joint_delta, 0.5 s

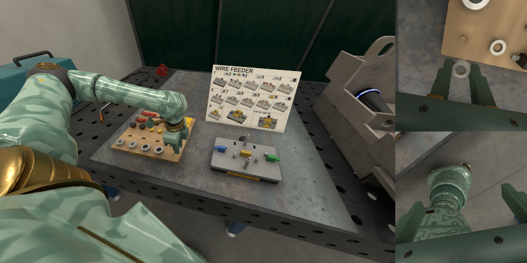R joints 135 50 -89 124 -98 126 -147, 334 -194 333, 0 0 -100, 0 -100 0, 110. L joints 111 70 -116 128 111 -91 16, 378 308 73, 0 1 -100, 93 36 1, 25. Torso joints 308. Base. Head 35 44. Camera 144 48 497, 59 41 -70, 57 -82 0

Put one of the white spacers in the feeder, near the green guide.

R513499504494504511493500 L555256514404600527605491 T493 B500500500
